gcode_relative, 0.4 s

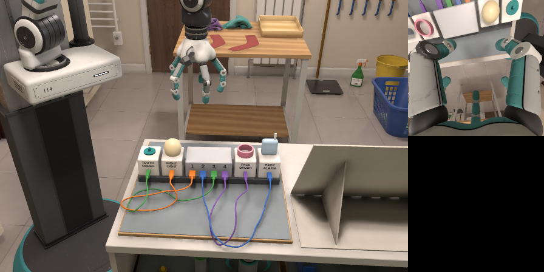R 534 236 1095, -2 -1 -100, -95 32 1, 119, tips 0 -68 147, 65 -21 147, 39 55 147, -40 55 147, -65 -21 147. Base. Camera 1299 -414 1560, -64 56 -53, 67 75 0

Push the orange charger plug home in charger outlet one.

G91 G1 X-70.0 Y23.9 Z23.2 A0.2 B-0.7 C-6.4 S124.5
M100 (thumb) 0.0 -3.7 -0.2
M100 (index) 2.3 -0.9 0.1
M100 (middle) 2.1 1.5 0.1
M100 (ring) -1.3 2.6 0.1
M100 (little) -2.4 -0.8 0.4
